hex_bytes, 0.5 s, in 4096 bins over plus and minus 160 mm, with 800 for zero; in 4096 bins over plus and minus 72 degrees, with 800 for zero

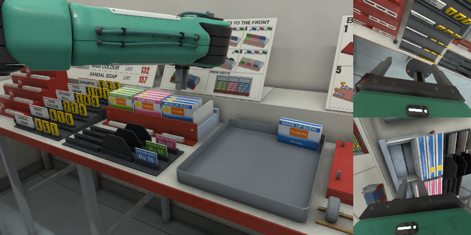R 4 256 932, -11 98 -17, -52 -20 -83, 27. L -584 124 995, 0 100 0, 95 0 -33, 110. Base. Camera 1226, -2 38 93, 100 5 0

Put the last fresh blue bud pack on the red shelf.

813784A3D800800800C198017FC801800800800000800800800
